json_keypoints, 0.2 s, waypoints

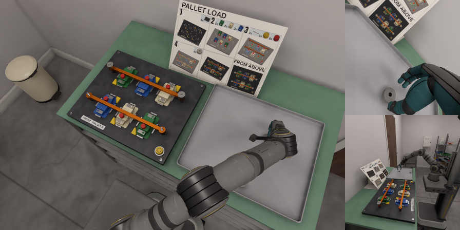R 579 -250 52, 0 0 -100, 100 0 0, 40, tips 12 13 105, 20 65 105, 5 65 105. Base. Camera 162 -118 869, 36 26 -90, 47 -88 -7
{"arm": {"points": [579.3, -249.4, 171.9, 549.6, -249.7, 51.9, 609.1, -249.7, 51.9], "thumb": [12.3, 13.2, 104.7], "index": [20.1, 65.3, 105.3], "middle": [5.0, 65.5, 105.3]}, "base": [0.0, 0.0, 0.000]}

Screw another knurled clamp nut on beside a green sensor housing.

{"arm": {"points": [579.3, -249.5, 170.5, 549.4, -249.7, 50.5, 609.2, -249.8, 50.5], "thumb": [12.4, 13.0, 104.7], "index": [20.2, 65.5, 105.4]}}
